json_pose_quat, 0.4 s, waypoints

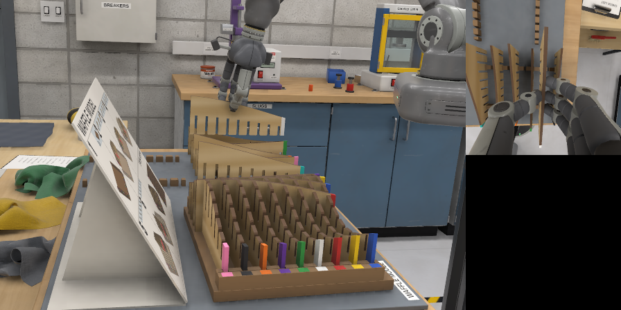R 575 -77 172, 22 1 -97, 36 -93 7, 0, tips 0 -13 175, 30 10 178, 0 10 178, -30 10 178. Base. Camera 275 1353 428, 19 -94 -27, -98 -21 5
{"arm": {"position": [0.575, -0.077, 0.172], "rotation": [0.014, 0.976, 0.186, 0.111], "gripper": 0.000, "thumb": [0.000, -0.013, 0.175], "index": [0.030, 0.010, 0.178], "middle": [0.000, 0.010, 0.178], "ring": [-0.030, 0.010, 0.178]}, "base": [0.000, 0.000, 0.000]}

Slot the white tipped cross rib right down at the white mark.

{"arm": {"position": [0.547, 0.002, 0.214], "rotation": [0.017, 0.975, 0.190, 0.110], "thumb": [0.000, 0.014, 0.160], "index": [0.030, -0.005, 0.171], "middle": [0.000, -0.003, 0.172], "ring": [-0.030, -0.005, 0.172]}}
